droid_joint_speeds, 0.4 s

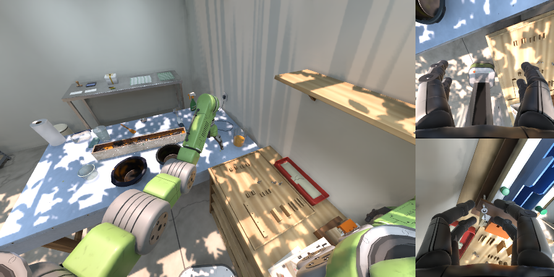R joints 73 26 38 37 135 127 -76, 245 -724 154, 0 0 -100, -75 66 0, 33, tips 18 -25 147, 18 24 147, -18 25 147, -18 -24 147. L joints -23 67 -12 63 108 162 -139, 636 -38 293, 0 0 -100, 0 -100 0, 126, tips 18 74 147, 18 -74 147, -18 -74 147, -18 74 147. Torso joints 835. Base. Camera 117 -9 837, 73 -4 -69, -6 -100 0

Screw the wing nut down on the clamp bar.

[0.00, 0.01, 0.00, -0.01, 0.00, 0.00, -0.01, 0.82, 0.000, 0.014, 0.001, 0.000, -0.011, 0.000, 0.000, -0.012, 0.000, 0.000, 0.011, 0.000, 0.00, 0.00, 0.00, 0.00, 0.00, 0.00, 0.00, 0.00, 0.000, 0.000, 0.000, 0.000, 0.000, 0.000, 0.000, 0.000, 0.000, 0.000, 0.000, 0.000, 0.000, 0.000, 0.000, 0.000]
